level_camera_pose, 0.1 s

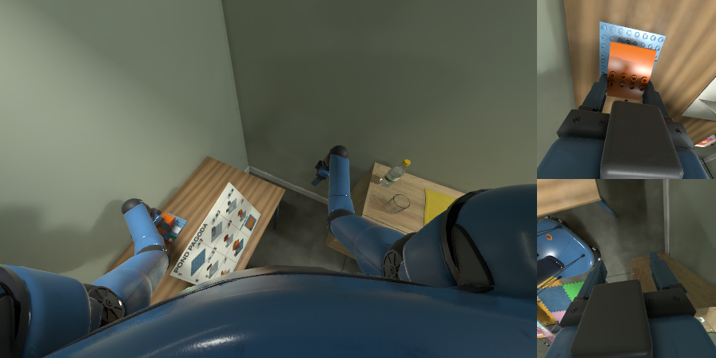R 257 814 518, -18 98 10, 47 0 88, 78. L -548 902 289, 0 100 0, 92 0 -39, 62. Base. Camera 1750, 0 85 53, 100 0 0
R564704380482598510547500588078 L363726322500600500592500461062 B500500500

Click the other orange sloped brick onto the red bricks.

R563704380482598510547500588078 L363728322500600500592500461049
